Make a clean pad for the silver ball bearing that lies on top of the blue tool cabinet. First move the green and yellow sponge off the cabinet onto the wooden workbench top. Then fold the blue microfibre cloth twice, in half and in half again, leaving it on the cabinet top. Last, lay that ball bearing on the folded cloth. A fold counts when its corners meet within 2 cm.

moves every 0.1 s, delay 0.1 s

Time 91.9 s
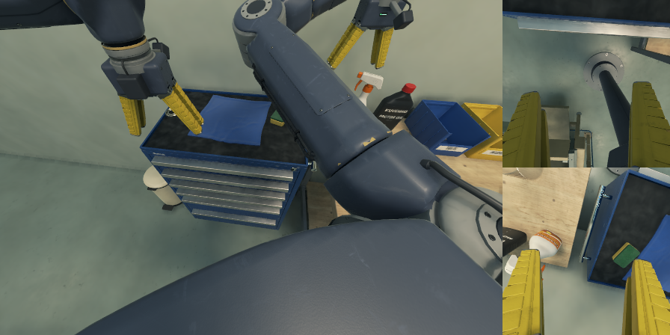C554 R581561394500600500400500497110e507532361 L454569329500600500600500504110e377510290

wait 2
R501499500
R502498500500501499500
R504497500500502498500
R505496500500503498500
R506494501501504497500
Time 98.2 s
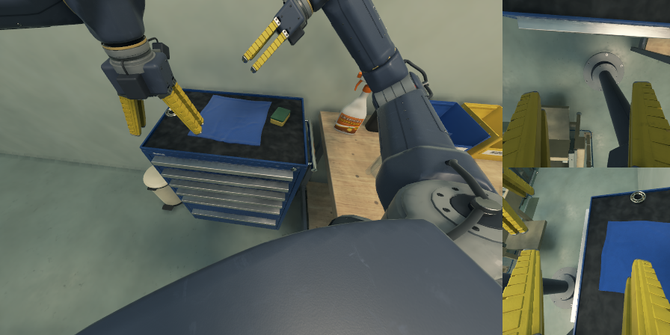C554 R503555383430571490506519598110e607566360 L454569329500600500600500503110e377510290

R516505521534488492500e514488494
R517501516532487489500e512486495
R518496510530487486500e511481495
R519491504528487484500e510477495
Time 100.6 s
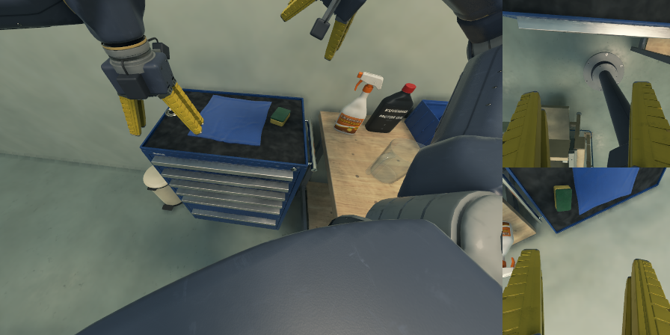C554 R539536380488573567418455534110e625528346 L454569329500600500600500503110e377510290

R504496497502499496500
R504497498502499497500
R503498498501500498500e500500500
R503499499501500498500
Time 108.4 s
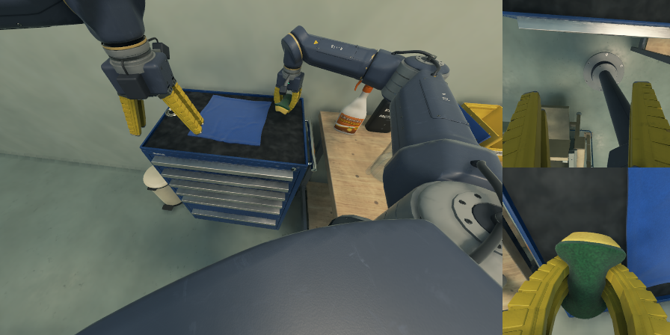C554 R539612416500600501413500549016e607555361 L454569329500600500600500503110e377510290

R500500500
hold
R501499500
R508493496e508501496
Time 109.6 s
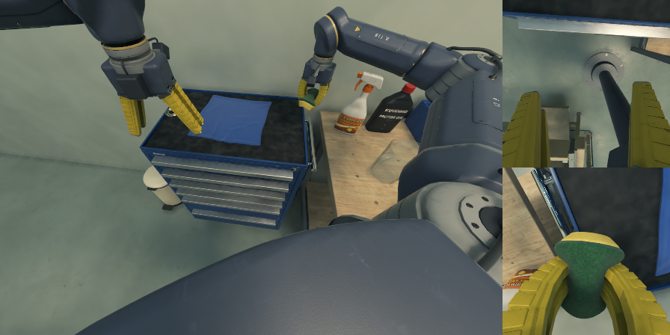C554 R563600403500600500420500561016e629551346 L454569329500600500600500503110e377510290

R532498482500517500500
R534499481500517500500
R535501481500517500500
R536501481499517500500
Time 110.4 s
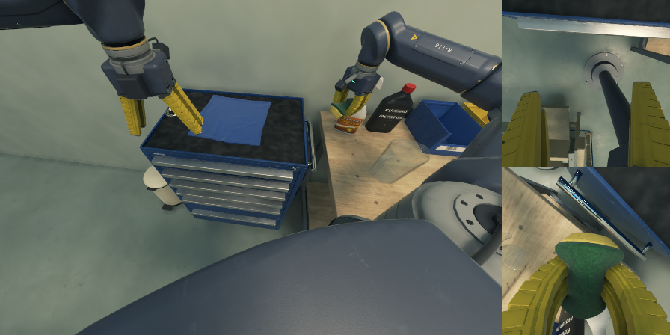C554 R592601387500600501463499593016e650552322 L454569329500600500600500503110e377510290

R524511487499516500500
R525518486500512500500
R525527485500508500500
R521538487500504500500
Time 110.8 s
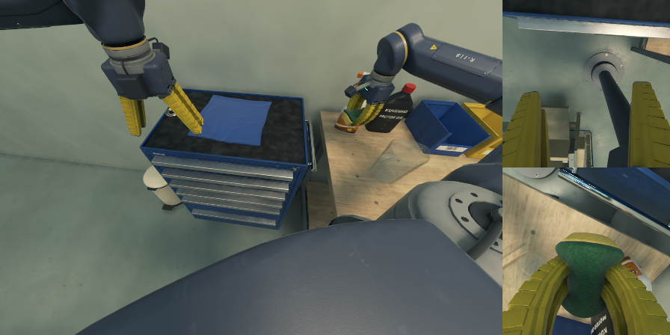C554 R603607381500600500483500598016e655551311 L454569329500600500600500503110e377510290

R516545492
R511549495
R508548496501500500500
R505543497
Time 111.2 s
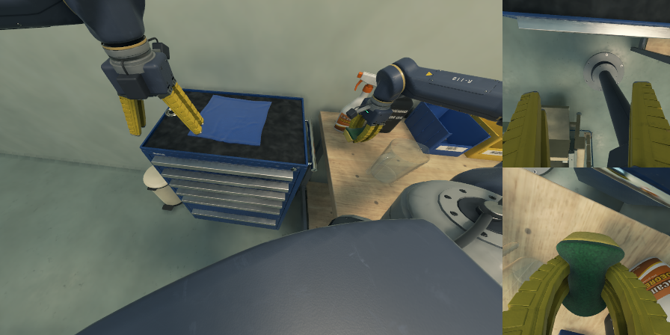C554 R610627378500600499485501599016e657552308 L454569329500600500600500503110e377510290

R504535499
R503527499
R502519499
R501510499
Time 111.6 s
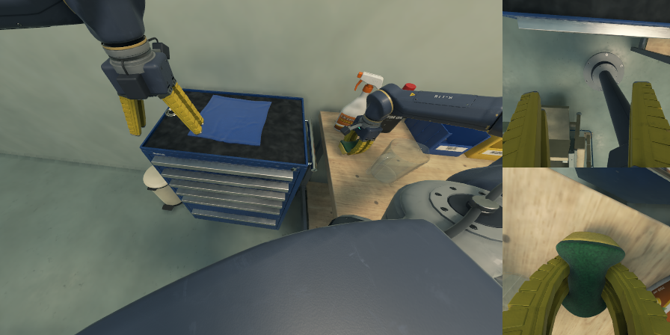C554 R611642377500600500485500599016e656553310 L454569329500600500600500503110e377510290

hold
R500500500
hold
R500500501500500500540 L500500501
R500500500500500500540 L499501504500498500500
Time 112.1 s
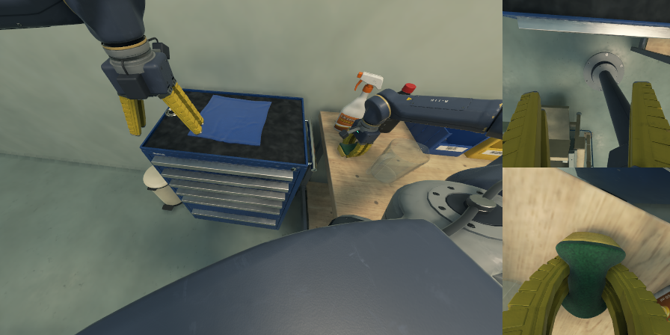C554 R612644377500600500485500599016e656553310 L454569329500600500600500503110e377510290

R500500500500500500540 L498503508500496500500
R500500500500500500540 L497504513500494500500
R500500500500500500540 L497504517500493500500
R500500500500500500537 L496506520500491500500
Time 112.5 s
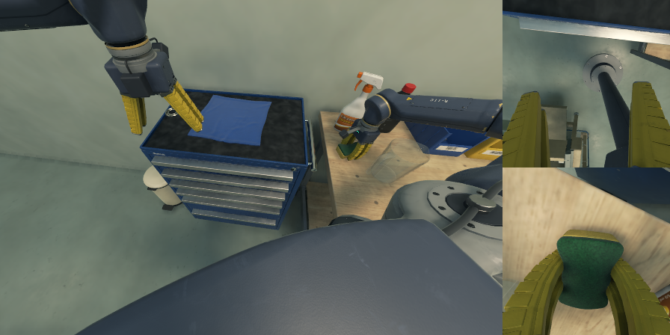C554 R612643377500600500485500599057e656553310 L453570333500600500599500510110e378511292

R500499500 L495507523500490500500
R500488500 L494508526500489500500
R500475501 L494508527501489500500
R499462501 L494507527501489500500
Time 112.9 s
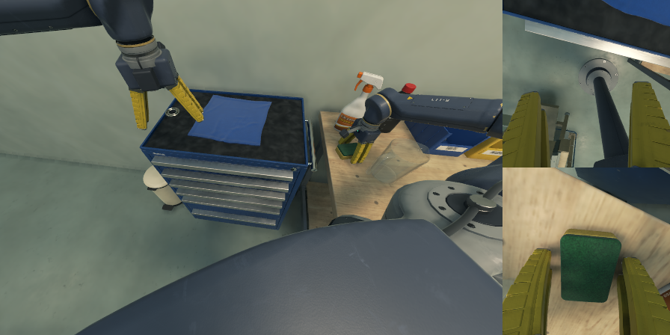C554 R612640377500600500485500599091e657552309 L451573344500600499597500526110e380514295

R498454500 L494507526501488500500
R498449500e503498492 L494509525500488500500
R498449499 L495510525500488501500
R491450500 L495510525501487501500
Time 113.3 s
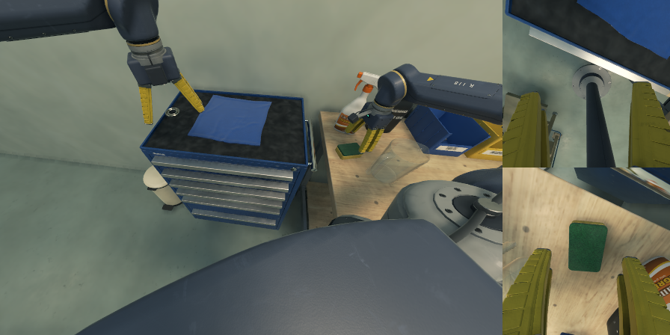C554 R611619377500600501485499599091e658551305 L448577355501600499591500542110e384517299

R482454500499501500500 L495510525501487500500
R467465501499503500500 L495511525501487500500
R456478502499506500500 L496511524501486500500
R450488503499507500500 L496511522501486500500
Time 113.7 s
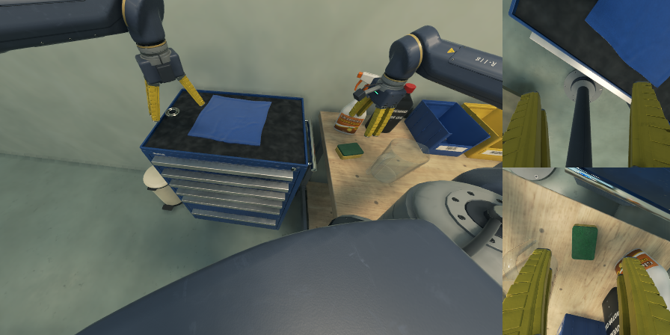C554 R601602377500600501488499599091e655551313 L446581366500600499580500560110e388521304

R447495502499507500500 L495513521501486500500
R446500502500506500500 L495514521501487500500
R447502502500506500500 L496515520501488500500
R447501501500506501500e473502537 L496517519500488500500
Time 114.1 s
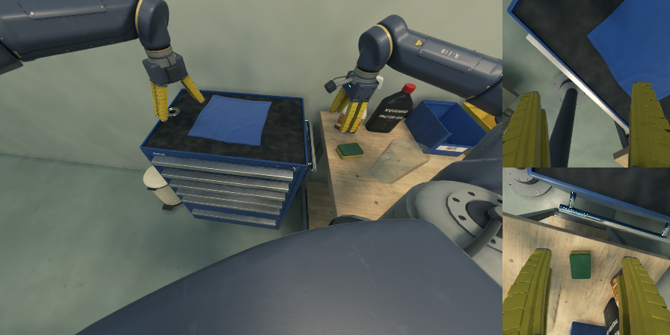C554 R578600378501600500498500600091e644553329 L444587376501600500566500575110e392526308

R447500501500506501500 L497519519500488501500
R448500503500506501500 L496520519501488501500
R449502504499506501500 L496521518501488500500
R450505504500506500500 L495522516501488500500e506521507
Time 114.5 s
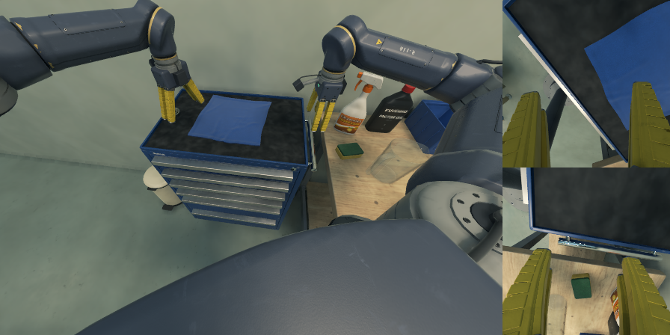C554 R555600379500600500508500600091e630554345 L442595384500600499551501586110e396533312

R450507503500506500500 L496523513501488500500
R449509501500504501500 L498521511501489500500
R449512500500503501500 L498520510501490500500
R452515500 L499519507501491500500
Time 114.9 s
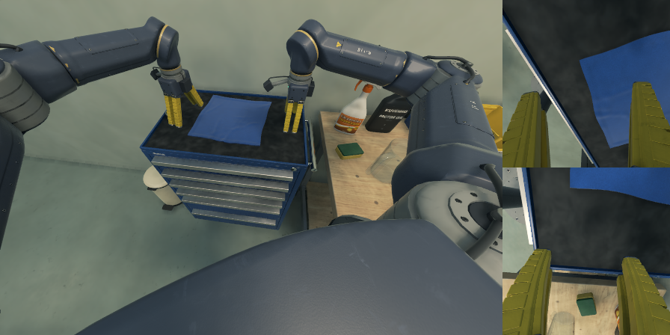C554 R533603380500600500516500599091e612558358 L441605389500600500535500594110e399541315

R455517500501502501500 L499517505500491500500
R460517499 L500514504500493500500
R467515500500501500500 L500511504501494500500
R474511500500501500500 L499508504501495500500
